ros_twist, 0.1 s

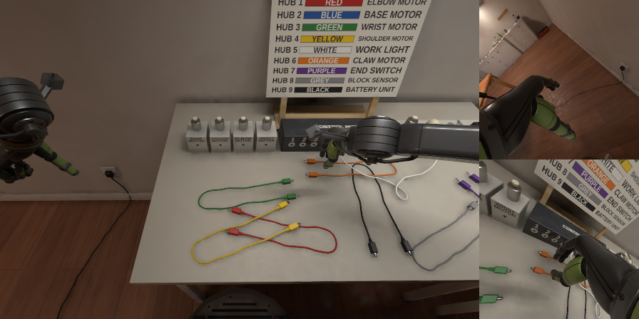R 476 -237 70, 0 3 -100, 98 -18 0, 22, tips 15 28 124, 24 66 125, 7 66 125, -10 40 66, -21 39 59. L 382 426 147, 3 0 -100, -1 -100 0, 96, tips 15 12 123, 23 -106 124, 6 -106 125, -10 -40 66, -21 -39 60. Base. Head 0 52. Camera 97 0 553, 62 0 -79, 0 -100 0

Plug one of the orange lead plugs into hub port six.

right_twist: {linear: {x: -0.027, y: 0.020, z: -0.054}, angular: {x: 0.02, y: 0.00, z: 0.44}}
right_gripper: {position: 0.022}
right_thumb: {thumb_x: 0.000, thumb_y: 0.000, thumb_z: 0.000}
right_index: {index_x: 0.000, index_y: 0.000, index_z: 0.000}
right_middle: {middle_x: 0.000, middle_y: 0.000, middle_z: 0.000}
right_ring: {ring_x: 0.000, ring_y: 0.000, ring_z: 0.000}
right_little: {little_x: 0.000, little_y: 0.000, little_z: 0.000}
left_twist: {linear: {x: 0.000, y: 0.000, z: 0.000}, angular: {x: 0.00, y: 0.00, z: 0.00}}
left_gripper: {position: 0.096}
left_thumb: {thumb_x: 0.000, thumb_y: 0.000, thumb_z: 0.000}
left_index: {index_x: 0.000, index_y: 0.000, index_z: 0.000}
left_middle: {middle_x: 0.000, middle_y: 0.000, middle_z: 0.000}
left_ring: {ring_x: 0.000, ring_y: 0.000, ring_z: 0.000}
left_little: {little_x: 0.000, little_y: 0.000, little_z: 0.000}
cmd_vel: {linear: {x: 0.000, y: 0.000}, angular: {z: 0.00}}
head: {pan: 0.00, tilt: 0.00}
